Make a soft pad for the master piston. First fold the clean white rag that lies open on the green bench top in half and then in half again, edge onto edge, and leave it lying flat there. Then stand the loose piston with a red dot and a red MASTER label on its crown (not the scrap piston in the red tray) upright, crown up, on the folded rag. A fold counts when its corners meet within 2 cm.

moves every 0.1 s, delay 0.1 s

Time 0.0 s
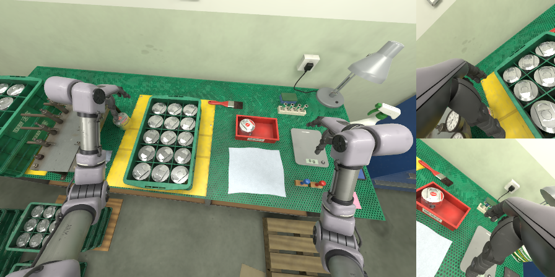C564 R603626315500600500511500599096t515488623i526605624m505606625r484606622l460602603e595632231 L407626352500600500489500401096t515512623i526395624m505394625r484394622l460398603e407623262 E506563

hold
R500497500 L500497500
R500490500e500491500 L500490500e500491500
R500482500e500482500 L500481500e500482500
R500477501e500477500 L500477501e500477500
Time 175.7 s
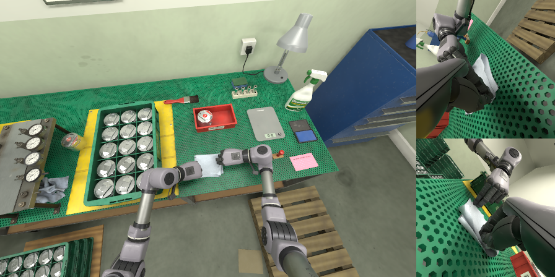C564 R515684309449583522415454477000t514547622i521551626m505547625r488543556l472540550e558643231 L484683294495595531402501481000t513453622i521450626m505451626r488457556l472459551e437650204 E506563

hold
hold
Lt507468482
hold
hold
L499503499t507468481
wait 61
L499502498
L499502497
L500502496
L501502494
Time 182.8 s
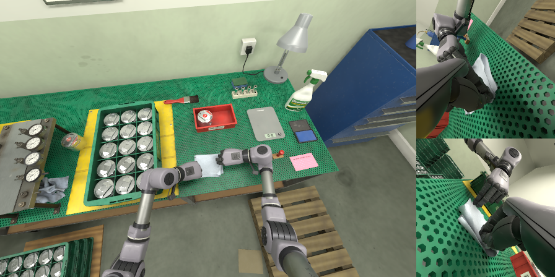C564 R515684309449583522415454477000t514547622i521551626m505547625r488543556l472540550e558643231 L484683294495595531402501481000t513452622i521450626m505451626r488457556l472459551e437650204 E506563

L501501493
L501501493
L501502495
hold
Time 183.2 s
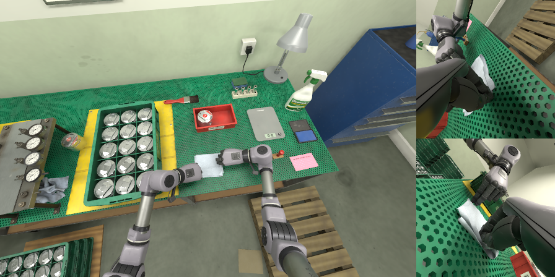C564 R515684309449583522415454477000t514547622i521551626m505547625r488543556l472540550e558643231 L484683292495595530402501481000t513452622i521450626m505451626r488457556l472459551e438650202 E506563

L501501499
Li498523489
hold
hold
hold
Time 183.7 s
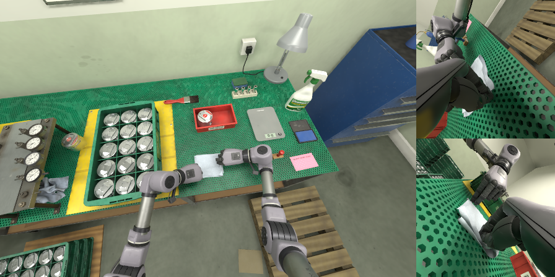C564 R515684309449583522415454477000t514547622i521551626m505547625r488543556l472540550e559643231 L484684292495595530402501481000t513452622i521450625m505451626r488457556l472459551e438650201 E506563

L500500499
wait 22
Lm500520487
hold
hold
hold
hold
hold
hold
hold
hold
hold
hold
hold
L498498500499500500500
L495495500497500500500
L490488501493500499500
L486482504489500498500
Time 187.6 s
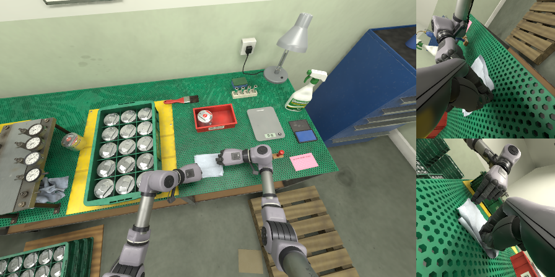C564 R515684309449583522415454477000t514547622i521551626m505547625r488543556l472540550e558643231 L483683291495596529402501481000t513452622i521451625m505451626r488457556l472459551e437650202 E506563

L484479507486500497500
L486481507486500498500
L490487505489500499500
L494493503493500499500t502505501i500499500m500499499r500501502l500501502
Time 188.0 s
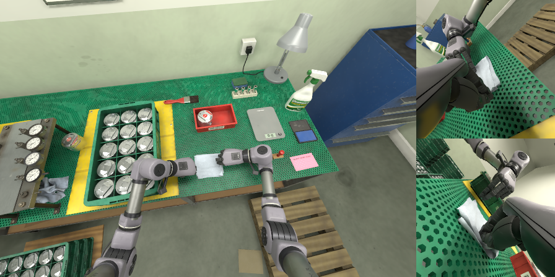C564 R515684309449583522415454477000t514547622i521551626m505547625r488543556l472540550e559643231 L478675293498599512402501481000t513452622i521451625m505451626r488457556l472459551e428649215 E506563

Li500498500m500498499r500502505l501502504
Lt501504501r500502506l501502505
Lt501494497i499506498m500504498r500500501l500501500
Lt500500499i500503499m500502499r500499497
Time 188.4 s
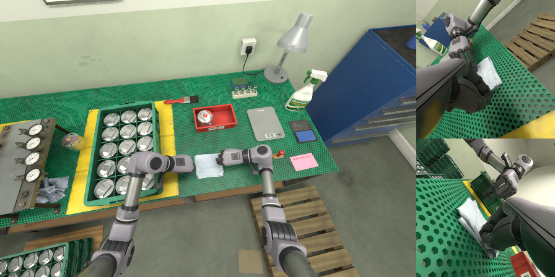C564 R515684309449583522415454477000t514547622i521551626m505547625r488543556l472540550e558643231 L476673293499600505402500481000t514455622i521447626m505448626r488459560l473461555e426648219 E506563

Lt500501500r500499498
Lm500501499l500499500
L500500499i500502500m500501500r500501502l500500501
Lt500501500
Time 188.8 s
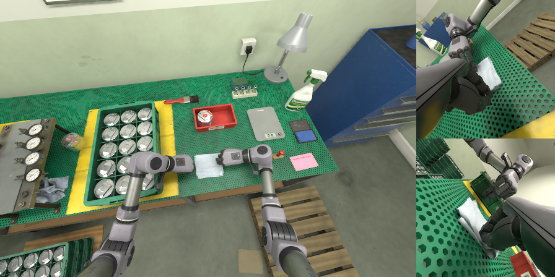C564 R515684309449583522415454477000t514547622i521551626m505547625r488543556l472540550e558643231 L476673293499600505402500481000t514455622i521447626m505449626r488458559l473461553e426648219 E506563

Lm500501500
Li500502499
hold
hold
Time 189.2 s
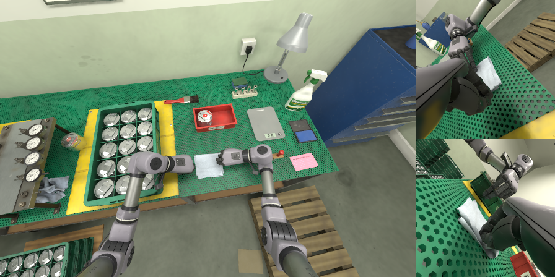C564 R515684309449583522415454477000t514547622i521551626m505547625r488543556l472540550e558643231 L476673293499600506402500481000t514456622i521448626m505449626r488459560l473461554e426648219 E506563

R500497500 L502501501502500501500
R500494499 L505503503506500501500
R499491494 L513505503509500501500m500500499
R498490488 L519506502511500501500
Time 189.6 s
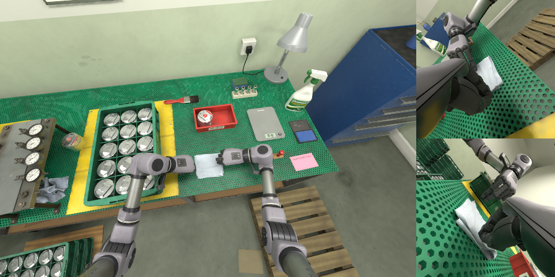C564 R515682309449583522414454477000t514547622i521551626m505547625r488543556l472540550e559643231 L477674294498599511402500481000t514456622i521447626m505449626r488459560l473461554e427649218 E506563

R494493481 L522507502511500502500
R490498476 L523508502510500502500
R491505479 L520509502509500502500i500501500
R495510486t502503499i500495498m500500499r500499502l500499503 L515510501507500501500m500500501
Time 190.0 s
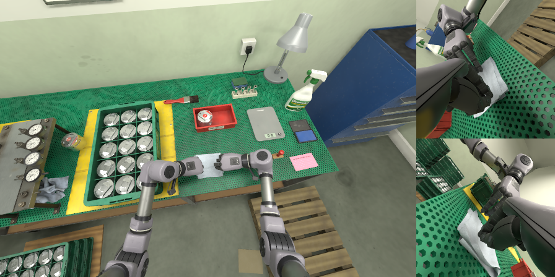C564 R512680301449583522414454477000t514547622i521551626m505547625r488543556l472540550e557646223 L486677296496597525402501481000t514455622i521447626m505449626r488459560l473461554e439650211 E506563

R498509495r500498504l500499504 L509511501505500500500
R499506499t501502499i500495498m500500499r500499501l500500501 L504510501
R500503501t504527485i498478490m500483490r500501498l500501498 L499509499
R500502500t506533481i498474488m500480488r500501497l500501498 L497506498m500500499
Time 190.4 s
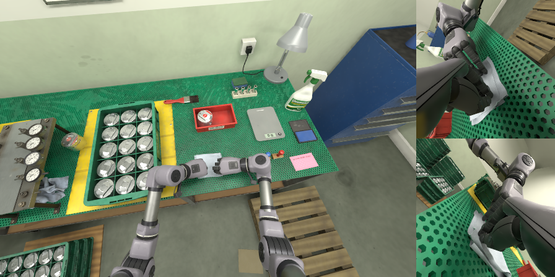C564 R511684299449583522414454477000t515546623i521553626m505549625r488542558l472540553e556647220 L490681296495595531402501481000t514456622i521447626m505448627r488459560l473461554e445650206 E506563

Ri498475488 L495504497t501494498i499509497m500507497l500500501
L494502497t503480491i499516493m500514493
Rt506532481 L493501497t506468482i498523489m500520488r500500499l500500499
L493501497t506467481i498523489r500499498l500499498
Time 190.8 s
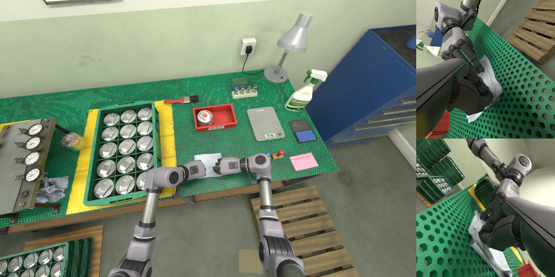C564 R511684299449583522415454477000t514546623i521551626m505545624r488543556l472540551e556647220 L488683295496595531402501481000t514455622i521449626m505451626r488459560l473461555e443650205 E506563

L494501496m500518488r500499497
L494502496l500499498
L494502496t507469482m500519488r500499498l500499498
L495502497
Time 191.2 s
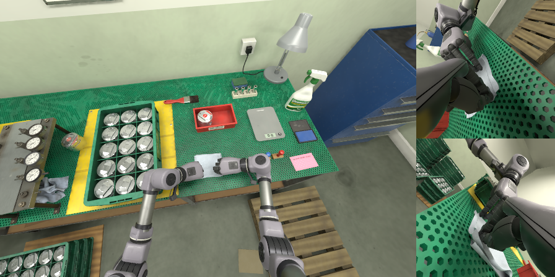C564 R511684298449583522415454477000t514546623i521551626m505545624r488543556l472540551e556647220 L485683294496595531402501481000t513453622i521450626m505451626r488458557l472460552e439650204 E506563

L497502498t507468482i498523488m500519487r500499499
L498502499
hold
hold
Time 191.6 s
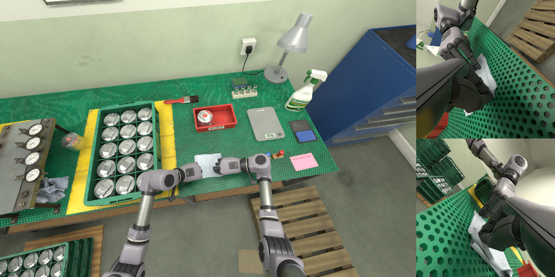C564 R511684299449583522415454477000t514546623i521551626m505545624r488543556l472540551e556647220 L484683293496595531402502481000t513453622i521450626m505451626r488457556l472460551e437650203 E506563

hold
hold
hold
R500501499
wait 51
L499500499
L499498499
L500495499
L501492500t507468481
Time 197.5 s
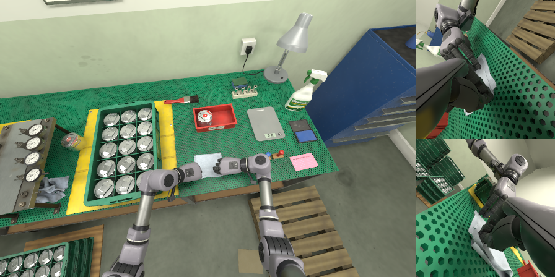C564 R511684298449583522415454477000t514546623i521551626m505545624r488543556l472540551e556647220 L484683293495595531402501481000t513452622i521450626m505451626r488457556l472460551e437650203 E506563

L501488500
L500485500
L500483500
L500483500
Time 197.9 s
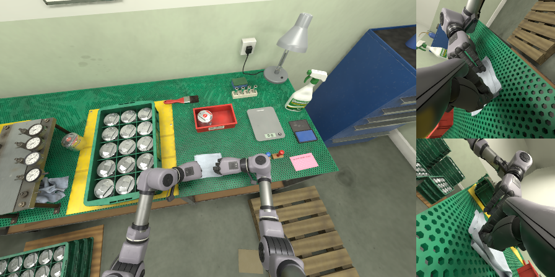C564 R511684298449583522415454477000t514546623i521551626m505545624r488543556l472540551e556647220 L484678293495595531402501481000t513452622i521450626m505451626r488457556l472460551e437650204 E506563

L500489500
Lt502497499i500505498m500502498
Lt502499499i500502499m500501498r500500499l500500499
Lt501500499i500502499m500501499
